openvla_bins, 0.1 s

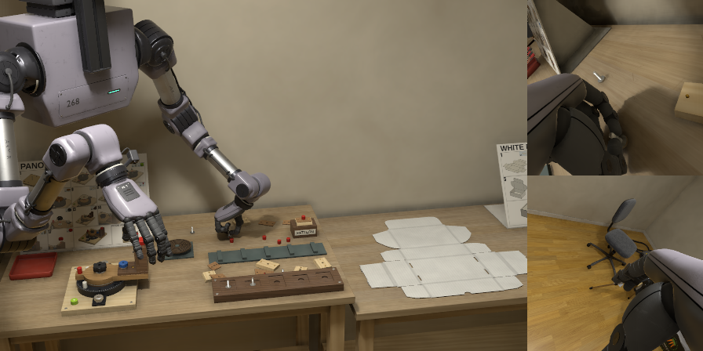R -239 139 1338, 3 92 38, 76 23 -61, 96, tips 15 -12 123, 26 105 124, 5 106 125, -16 106 122, -40 102 103. L -117 199 2213, 2 92 38, 98 6 -20, 0, tips 15 -37 109, 21 -53 110, 5 -43 74, -11 -40 66, -27 -38 59. Base. Camera 1879, -2 -92 -38

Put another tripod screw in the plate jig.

128 128 128 128 128 128 255 128 128 128 128 128 128 128 128 128 128 128 128 128 128 128 128 127 128 128 128 128 0 128 127 128 128 129 128 128 128 128 128 128 128 128 128 128 128 128 128
